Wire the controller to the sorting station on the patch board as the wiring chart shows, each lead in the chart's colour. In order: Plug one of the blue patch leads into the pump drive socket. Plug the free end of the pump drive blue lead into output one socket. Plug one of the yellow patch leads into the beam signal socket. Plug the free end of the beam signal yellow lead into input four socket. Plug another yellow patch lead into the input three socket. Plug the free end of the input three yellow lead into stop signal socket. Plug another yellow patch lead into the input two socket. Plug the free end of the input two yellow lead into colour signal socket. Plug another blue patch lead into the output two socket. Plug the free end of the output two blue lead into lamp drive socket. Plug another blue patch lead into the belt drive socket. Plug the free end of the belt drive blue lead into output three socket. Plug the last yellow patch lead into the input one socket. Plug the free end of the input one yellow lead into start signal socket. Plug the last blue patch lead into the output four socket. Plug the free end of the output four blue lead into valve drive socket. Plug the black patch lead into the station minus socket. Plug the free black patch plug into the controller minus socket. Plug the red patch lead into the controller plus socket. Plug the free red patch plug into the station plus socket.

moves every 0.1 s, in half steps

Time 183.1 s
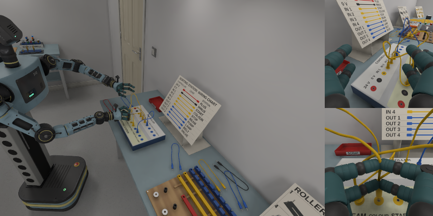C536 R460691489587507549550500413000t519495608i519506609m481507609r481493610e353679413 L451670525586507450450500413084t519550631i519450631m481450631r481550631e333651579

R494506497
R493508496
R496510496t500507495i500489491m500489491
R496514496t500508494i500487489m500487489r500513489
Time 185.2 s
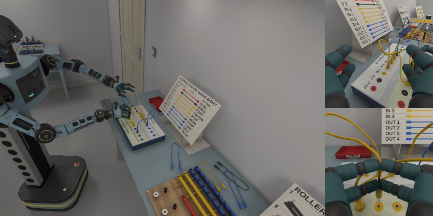C536 R461686489587507549549500413000t519495608i519506609m481507609r481494609e355679412 L451670525586507450450500413084t519550631i519450631m481450631r481550631e333651579

hold
hold
hold
hold
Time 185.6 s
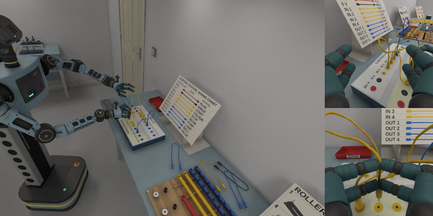C536 R461686489587507549549500413000t519495608i519506609m481507609r481494609e355678412 L451670525586507450450500413084t519550631i519450631m481450631r481550631e333651579

hold
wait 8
R497498500e511494491
Re525486479
Re534478469
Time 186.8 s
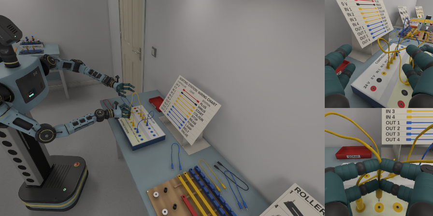C536 R461686490587507549549500413000t519495608i519506609m481507609r481494609e356678411 L451670525586507450450500413084t519550631i519450631m481450631r481550631e333651579

Re534474469
R498498496
R498498496
hold
